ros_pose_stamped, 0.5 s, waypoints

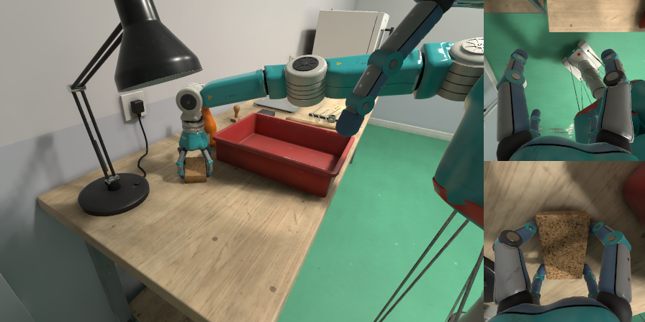R 576 -533 23, 0 -1 -100, -64 77 0, 90, tips 0 -54 123, 50 0 124, 0 50 124, -51 0 124. L 418 -29 362, 0 0 -100, 0 -100 0, 126, tips 0 73 123, 73 0 123, 0 -73 123, -73 0 123. Camera 610 114 422, -23 -83 -50, -97 24 5
right_pose: {position: {x: 0.5765, y: -0.5326, z: 0.0226}, orientation: {x: 0.341, y: -0.940, z: 0.002, w: 0.002}}
right_gripper: {position: 0.0903}
right_thumb: {thumb_x: 0.0000, thumb_y: -0.0536, thumb_z: 0.1235}
right_index: {index_x: 0.0496, index_y: 0.0000, index_z: 0.1238}
right_middle: {middle_x: 0.0000, middle_y: 0.0502, middle_z: 0.1237}
right_ring: {ring_x: -0.0509, ring_y: 0.0000, ring_z: 0.1237}
left_pose: {position: {x: 0.4182, y: -0.0286, z: 0.3616}, orientation: {x: 1.000, y: 0.000, z: -0.001, w: 0.000}}
left_gripper: {position: 0.1261}
left_thumb: {thumb_x: 0.0000, thumb_y: 0.0727, thumb_z: 0.1231}
left_index: {index_x: 0.0728, index_y: 0.0000, index_z: 0.1231}
left_middle: {middle_x: 0.0000, middle_y: -0.0728, middle_z: 0.1231}
left_ring: {ring_x: -0.0728, ring_y: 0.0000, ring_z: 0.1231}

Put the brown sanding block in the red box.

right_pose: {position: {x: 0.5764, y: -0.5326, z: 0.0226}, orientation: {x: 0.341, y: -0.940, z: 0.002, w: 0.002}}
right_gripper: {position: 0.0693}
right_thumb: {thumb_x: 0.0000, thumb_y: -0.0400, thumb_z: 0.1223}
right_index: {index_x: 0.0308, index_y: 0.0000, index_z: 0.1215}
right_middle: {middle_x: 0.0000, middle_y: 0.0315, middle_z: 0.1214}
right_ring: {ring_x: -0.0311, ring_y: 0.0000, ring_z: 0.1213}
left_pose: {position: {x: 0.4180, y: -0.0285, z: 0.3617}, orientation: {x: 1.000, y: 0.000, z: 0.000, w: 0.000}}
